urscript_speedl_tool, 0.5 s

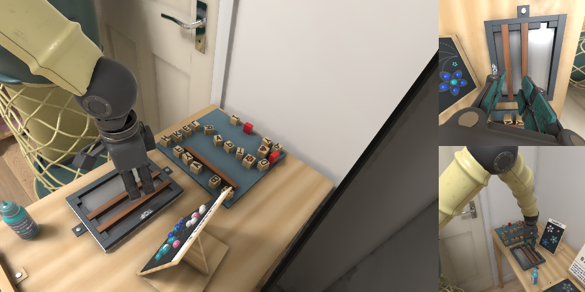R -122 461 332, 7 100 3, -45 0 89, 33. Camera 536, 7 71 70, 99 -10 0

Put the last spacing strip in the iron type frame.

speedl(in_tool([-0.211, -0.035, 0.019, 0.28, -0.32, 1.50]), a=5)
rq_move(179)
